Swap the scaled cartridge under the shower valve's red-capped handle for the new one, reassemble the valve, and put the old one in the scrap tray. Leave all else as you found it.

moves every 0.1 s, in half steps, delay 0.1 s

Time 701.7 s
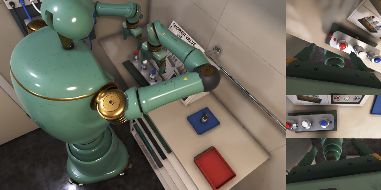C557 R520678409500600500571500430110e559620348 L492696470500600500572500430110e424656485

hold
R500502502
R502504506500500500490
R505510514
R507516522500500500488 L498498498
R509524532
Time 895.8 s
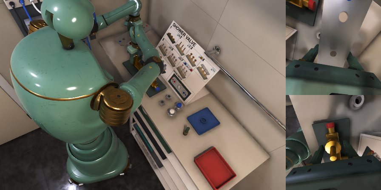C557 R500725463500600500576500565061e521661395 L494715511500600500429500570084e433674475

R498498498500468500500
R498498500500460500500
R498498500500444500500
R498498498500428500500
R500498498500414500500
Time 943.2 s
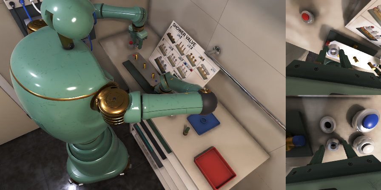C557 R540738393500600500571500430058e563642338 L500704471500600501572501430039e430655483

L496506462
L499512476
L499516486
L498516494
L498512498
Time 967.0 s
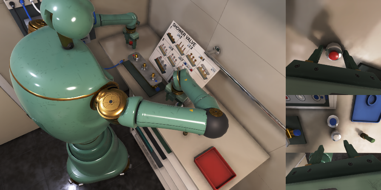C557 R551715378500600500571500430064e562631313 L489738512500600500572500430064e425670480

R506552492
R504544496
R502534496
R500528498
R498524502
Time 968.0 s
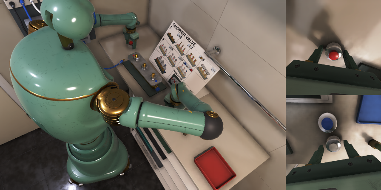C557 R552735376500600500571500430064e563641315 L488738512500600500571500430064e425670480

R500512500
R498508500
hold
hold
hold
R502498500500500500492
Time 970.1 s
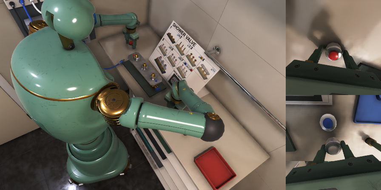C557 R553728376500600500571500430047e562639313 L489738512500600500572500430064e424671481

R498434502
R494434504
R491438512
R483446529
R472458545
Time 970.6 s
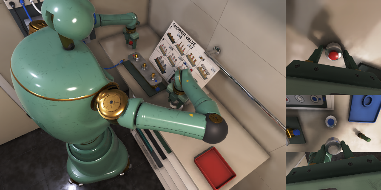C557 R551709378500600500571500430047e562631311 L489738512500600500572500430064e424671481

R463474562
R459488572
R455496574
R453498574
R451500574
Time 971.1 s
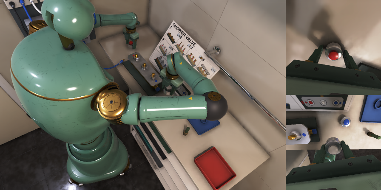C557 R541704396500600499571499430047e563628334 L489738512500600500572500430064e424671481

R451500576
R453500576
R455500576
R455502576
R453500576
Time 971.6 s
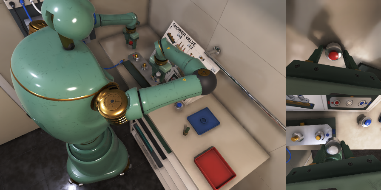C557 R528704417500600499571499430047e557629358 L489738512500600500572500430064e424671481

R453500576
R453500576
R457500570
R465500562
R474502547
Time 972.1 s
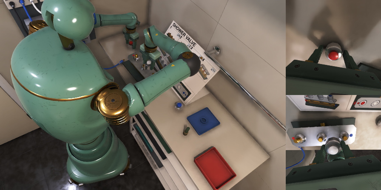C557 R516704438500600499571499430047e546631377 L489738512500600500572500430064e424671481

R482506535
R489512521
R494516510
R498516504
R500512500
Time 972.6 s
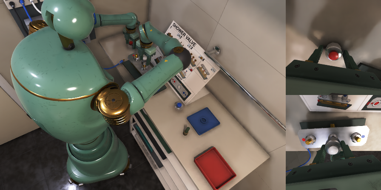C557 R512707445500600500571500430047e542634382 L489738512500600500572500430064e424671481

hold
hold
hold
R500502500
R500504500
R498506500
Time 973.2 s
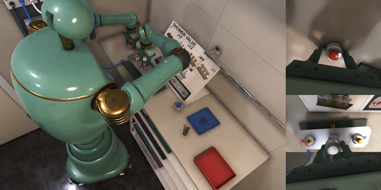C557 R513709445500600500571500430047e542635382 L489738512500600500572500430064e424671481

R498506498
R498506498
R498506500
R498506502
R500506502
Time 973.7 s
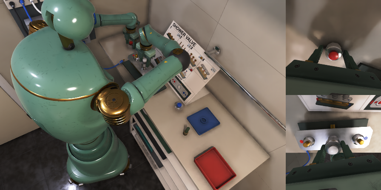C557 R512711445500600500571500430047e542636382 L489738512500600500572500430064e424671481

R500506500
R500508500
R500508500
R498506500
R498504500
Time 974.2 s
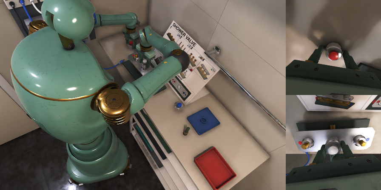C557 R513713445500600500571500430047e542637382 L489738512500600500572500430064e424671481

R500506500
hold
hold
hold
R500502500
R500500500500500500517
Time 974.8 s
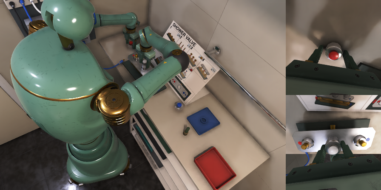C557 R513714445500600500571500430047e542637382 L488738512500600500572500430064e424671480

hold
hold
hold
hold
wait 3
R498492500
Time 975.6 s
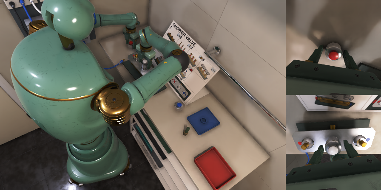C557 R513714445500600500571500430064e542637382 L489738512500600500572500430064e424671481

R498484500
R500472500
R502460498
R500454496
R502454492
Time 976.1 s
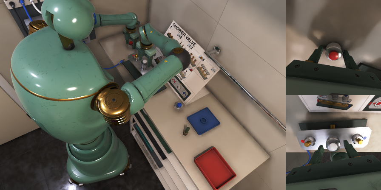C557 R513706444500600500571500430064e543632381 L489738512500600500572500430064e424671481

R519468477
R536488458
R550504446
R557510439
R559510437
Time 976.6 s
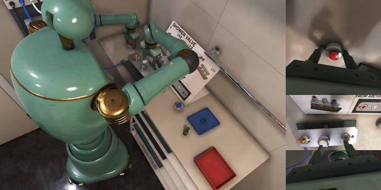C557 R522702434500600500571500430064e552629369 L489738512500600500572500430064e424671481

R557508437
R555508437
R555506435
R555504435
R557504437
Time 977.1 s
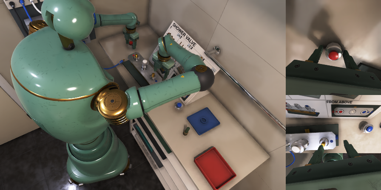C557 R536704418500600500571500430064e559628353 L489738512500600500572500430064e424671481

R559506437
R559508435
R557508435
R557510435
R553520439
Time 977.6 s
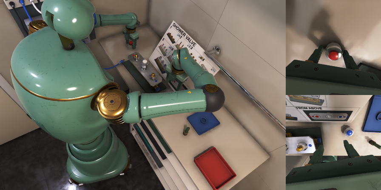C557 R554706399500600500571500430064e563629328 L489738512500600500572500430064e424671481

R546530446
R534542460
R523552475
R512556489
R504554498
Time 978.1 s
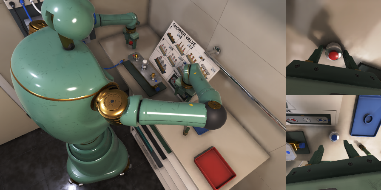C557 R564716388500600500571500430064e563634321 L489738512500600500572500430064e424671481

R498546500
R498536500
R498530502
R498526500
R500524500
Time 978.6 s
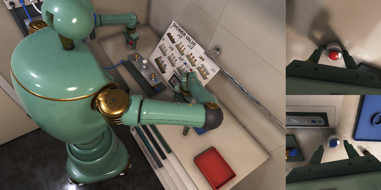C557 R564729387500600500571500430064e564640324 L489738512500600500572500430064e424671481

R500524500
R500524500
R500524498
R500520498
R498516500
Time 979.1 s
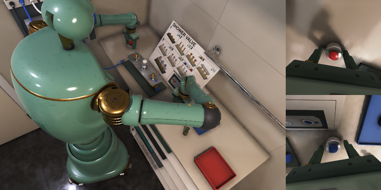C557 R565736387500600500571500430064e564644326 L489738512500600500572500430064e424671481

hold
R500500500
hold
hold
R500500500500500500460
R500500500500500500460
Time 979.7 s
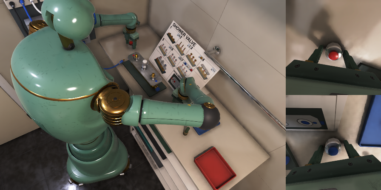C557 R565738387500600500571500430064e564645326 L489738512500600500572500430064e424671481

R498498500500500500460
R498498500500500500490
R500498500500500500490
R500498500500500500490
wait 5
R498494500
R498486498
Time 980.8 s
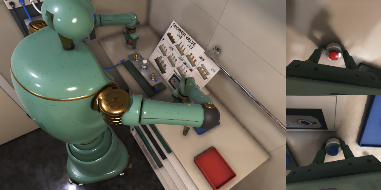C557 R565738387500600500571500430047e564645326 L489738512500600500572500430064e424671481

R500472498
R498460500
R496448500
R498438500
R498436500500500500500
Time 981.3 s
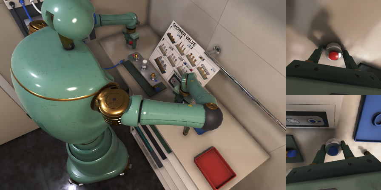C557 R564728387500600500571500430047e564640323 L489738512500600500572500430064e424671481

R498436502
R498438504
R494440510
R483444519
R469452529
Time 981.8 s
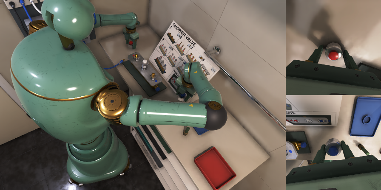C557 R563710389500600500571500430047e563633320 L489738512500600500572500430064e425671481

R456468542
R444482553
R441492559
R439496559
R439498559
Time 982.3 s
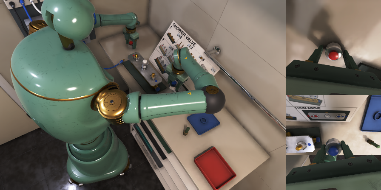C557 R548704404500600500571499430047e563629337 L489738512500600500572500430064e424671481

R439498559
R439500561
R443500559
R446498555
R452500546
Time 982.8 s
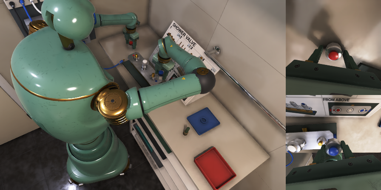C557 R533704419500600500571499430047e559629353 L489738512500600500572500430064e424671481

R464504534
R475506523
R485510515
R492514506
R496514502
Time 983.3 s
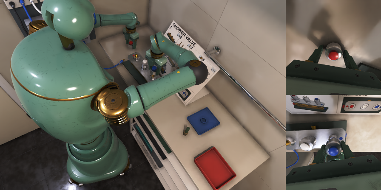C557 R526707427500600500571500430047e555632364 L489738512500600500572500430064e424671480

R498510500
R500506500
hold
hold
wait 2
R500502498
